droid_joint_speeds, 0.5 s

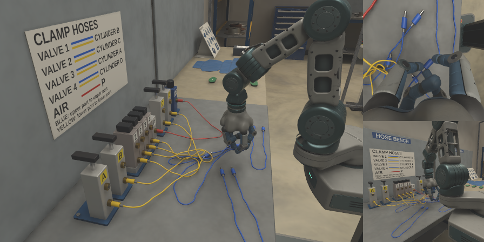R joints -39 56 2 138 6 43 -147, 413 4 73, -7 -6 -100, -58 81 0, 3, tips 0 -12 157, 41 0 158, 0 10 157, 23 0 99. Torso joints 576. Base. Camera 407 831 606, 22 -86 -46, -97 -24 -1

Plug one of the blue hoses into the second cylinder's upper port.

[0.00, 0.00, 0.00, 0.00, 0.00, 0.00, 0.00, 1.00, 0.000, -0.003, 0.005, -0.021, 0.000, 0.003, 0.000, 0.003, 0.006, 0.000, 0.000, 0.000, 0.000, 0.000, 0.000, 0.000]
